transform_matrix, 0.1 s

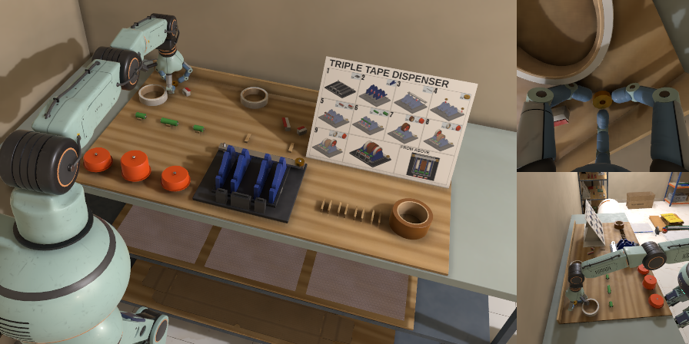R 735 93 12, 18 2 -98, 95 26 18, 32, tips 0 -25 131, 20 11 130, -20 12 130. Base. Camera -607 -635 1035, 69 21 -69, 32 -95 3
matrix: -0.255 0.950 0.182 0.735 0.966 0.256 0.017 0.093 -0.030 0.180 -0.983 0.012; gripper: 0.032; thumb: 0.000 -0.025 0.131; index: 0.020 0.011 0.130; middle: -0.020 0.012 0.130
base: 0.000 0.000 0.000

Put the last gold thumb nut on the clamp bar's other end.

matrix: -0.255 0.949 0.185 0.735 0.967 0.256 0.018 0.093 -0.030 0.183 -0.983 0.011; gripper: 0.026; thumb: 0.000 -0.023 0.130; index: 0.017 0.010 0.129; middle: -0.017 0.010 0.129
